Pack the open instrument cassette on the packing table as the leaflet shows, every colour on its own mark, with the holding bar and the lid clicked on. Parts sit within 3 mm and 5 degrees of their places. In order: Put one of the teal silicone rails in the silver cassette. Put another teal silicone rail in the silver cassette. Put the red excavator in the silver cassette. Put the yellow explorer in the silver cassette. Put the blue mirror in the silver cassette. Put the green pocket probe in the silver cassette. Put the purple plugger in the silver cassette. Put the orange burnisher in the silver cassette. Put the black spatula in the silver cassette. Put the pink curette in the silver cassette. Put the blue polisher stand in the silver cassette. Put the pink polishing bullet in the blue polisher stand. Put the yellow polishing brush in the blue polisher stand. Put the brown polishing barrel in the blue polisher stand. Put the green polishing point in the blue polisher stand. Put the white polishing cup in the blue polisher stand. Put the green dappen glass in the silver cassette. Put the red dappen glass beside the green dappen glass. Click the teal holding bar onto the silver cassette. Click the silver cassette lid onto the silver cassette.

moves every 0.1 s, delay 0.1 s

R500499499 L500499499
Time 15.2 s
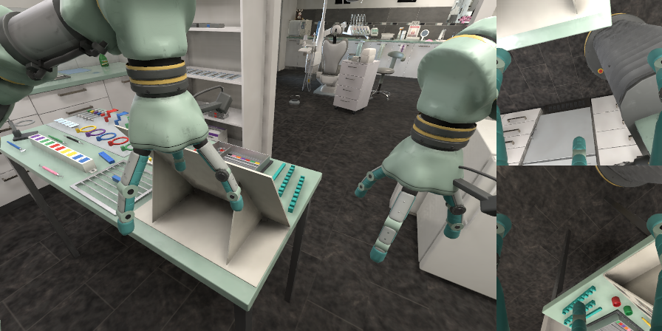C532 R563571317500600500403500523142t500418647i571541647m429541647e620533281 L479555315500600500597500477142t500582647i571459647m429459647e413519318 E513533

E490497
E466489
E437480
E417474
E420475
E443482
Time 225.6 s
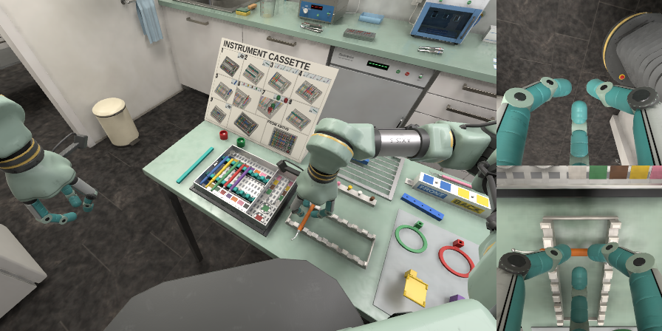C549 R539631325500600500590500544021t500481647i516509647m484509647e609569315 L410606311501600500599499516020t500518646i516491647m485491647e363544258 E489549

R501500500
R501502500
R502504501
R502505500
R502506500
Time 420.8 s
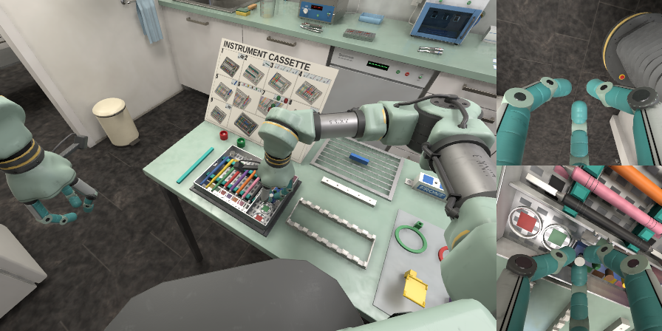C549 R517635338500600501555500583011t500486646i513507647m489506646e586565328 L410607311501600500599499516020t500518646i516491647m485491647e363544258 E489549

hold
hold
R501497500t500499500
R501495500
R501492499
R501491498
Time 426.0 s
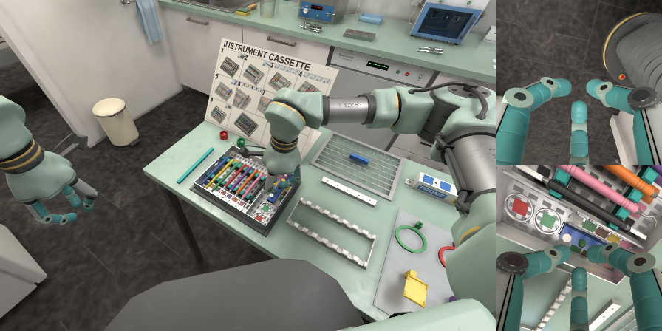C549 R520627342500600500558500581020t500481646i515509645m485509645e589560328 L410607311501600500599499516020t500518646i516491647m485491647e363544258 E489549

Ri502501501m498501501
R500502500500499500500
hold
hold
hold
hold
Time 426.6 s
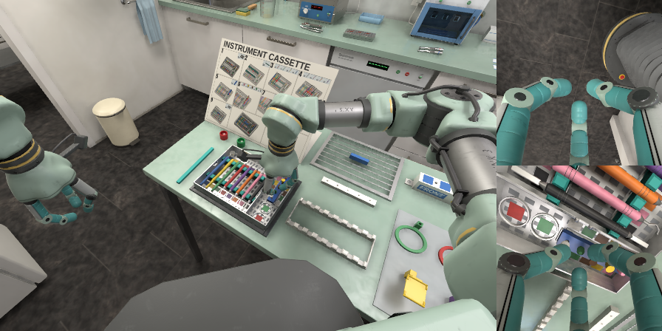C549 R519630343500600500556500583022t500481647i516509646m483510646e587561328 L410607311501600500599499516020t500518646i516491647m485491647e363544258 E489549

hold
R501499500
R501500500
R501501500
R500502499
R500502499
R500503499
R501503499
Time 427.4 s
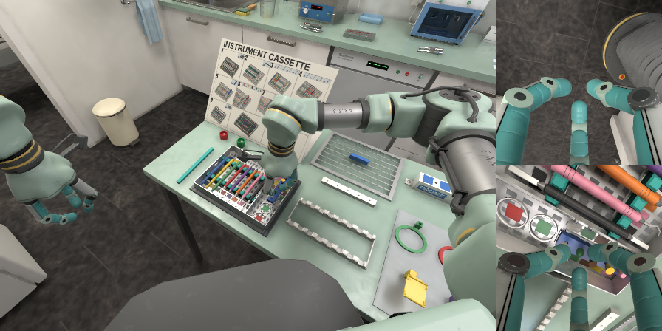C549 R519631343500600500556500583022t500481647i516509646m483510646e587562328 L410607311501600500599499516020t500518646i516491647m485491647e363544258 E489549

hold
R501501499
R501501499
hold
R501499499
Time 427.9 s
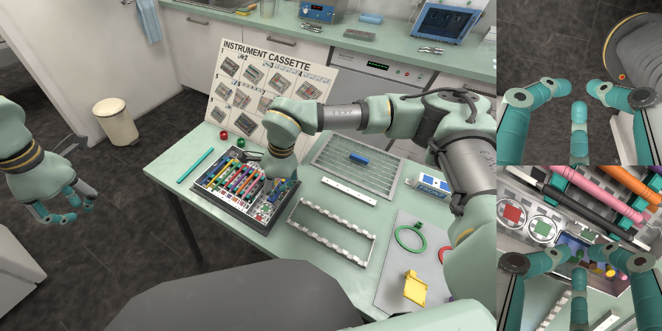C549 R519632343500600500556500583021t500482646i516509646m483510646e587562328 L410607311501600500599499516020t500518646i516491647m485491647e363544258 E489549

hold
hold
hold
Rt500499500
hold
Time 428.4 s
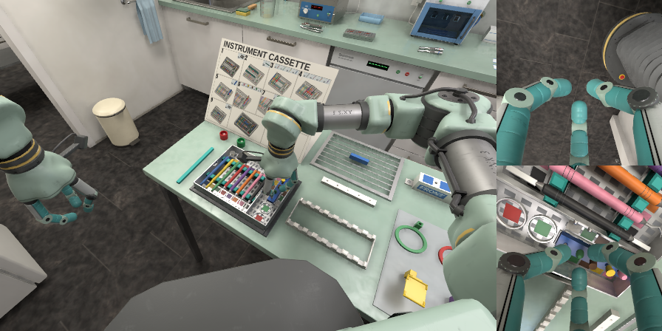C549 R519632343500600500556500583021t500481646i516509646m483510646e587562328 L410607311501600500599499516020t500518646i516491647m485491647e363544258 E489549

hold
hold
R502499498
Rt500499501
R502499499
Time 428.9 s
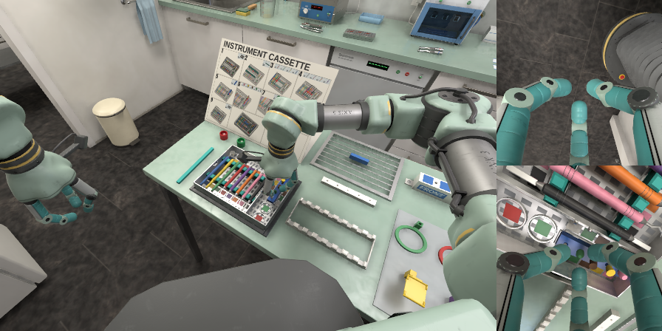C549 R519632343500600500556500583022t500481646i516509646m483510646e587562328 L410607311501600500599499516020t500518646i516491647m485491647e363544258 E489549

R502499499t500500501
R502500499
R502500499
R502501500
Rt500500499
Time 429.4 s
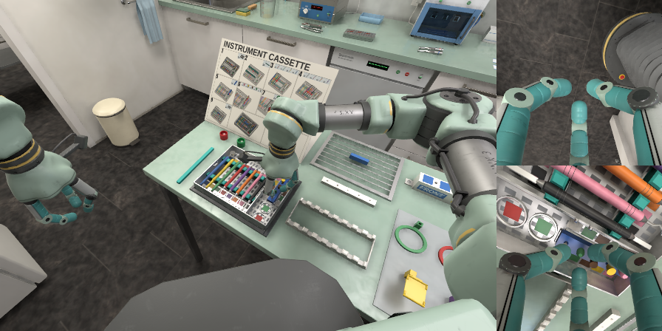C549 R520632343500600500556500583022t500481647i516509646m483510646e588562328 L410607311501600500599499516020t500518646i516491647m485491647e363544258 E489549

hold
R502500499t500499500
hold
hold
Rt500499501
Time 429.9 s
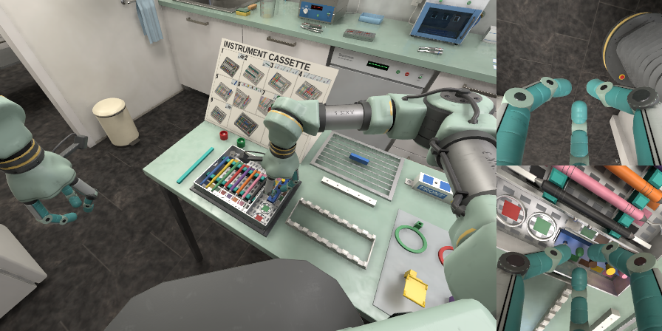C549 R520632343500600500556500583021t500481646i516509646m483510646e588562328 L410607311501600500599499516020t500518646i516491647m485491647e363544258 E489549

hold
R501499499
R501498499
R501497499
R501496500t500499500
R501495501
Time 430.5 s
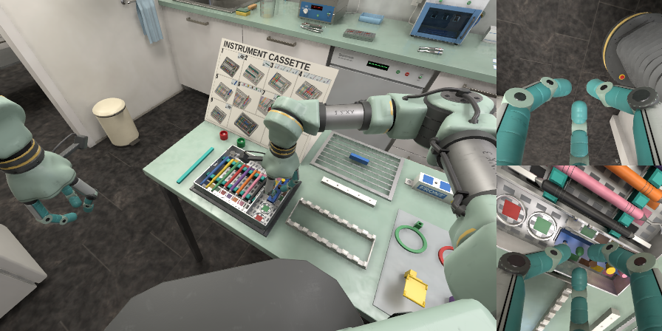C549 R520632343500600500556500583022t500481647i516509646m483510646e588562328 L410607311501600500599499516020t500518646i516491647m485491647e363544258 E489549

R502495502
R502496503t500501500
R503497503
R503498504
R503498504
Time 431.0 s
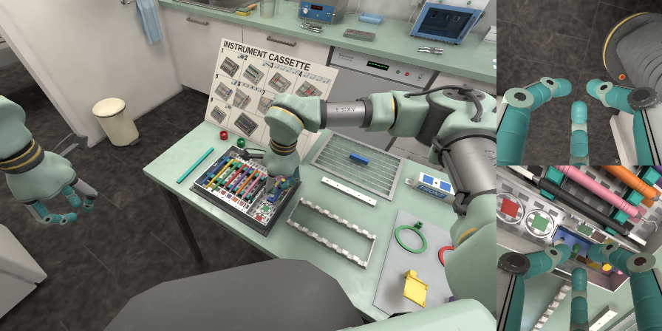C549 R521631344500600500556500583022t500481647i516509646m483510646e588561328 L410607311501600500599499516020t500518646i516491647m485491647e363544258 E489549

R503498504
R503498504
R503498504
R502499503
R502499503
